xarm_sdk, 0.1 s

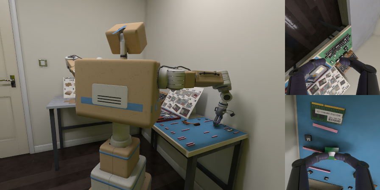R 441 -572 14, 15 11 -98, -85 53 -7, 12, tips 0 -17 130, 0 12 130. L 491 314 213, 62 -17 -77, 77 31 56, 32, tips 0 25 130, 0 -24 130. Base. Camera -626 -338 400, 93 32 -19, 33 -94 4
right.set_servo_cartesian([440.9, -572.3, 13.8, -176.0, 9.9, -121.3])
right.set_gripper_position(81)
right.move_thumb(0.0, -16.7, 130.0)
right.move_index(0.0, 11.9, 130.5)
left.set_servo_cartesian([491.4, 313.7, 213.0, 143.9, 18.7, 98.8])
left.set_gripper_position(216)
left.move_thumb(0.0, 24.7, 130.2)
left.move_index(0.0, -24.0, 130.5)
base.move(0.0, 0.0, 0.0)

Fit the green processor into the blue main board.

right.set_servo_cartesian([431.7, -558.0, 41.0, -175.8, 9.5, -119.8])
right.set_gripper_position(0)
right.move_thumb(0.0, -8.7, 125.6)
right.move_index(0.0, 0.7, 123.8)
left.set_servo_cartesian([491.3, 313.8, 213.0, 143.9, 18.7, 98.8])
left.set_gripper_position(217)
left.move_thumb(0.0, 25.1, 130.3)
left.move_index(0.0, -24.4, 130.9)
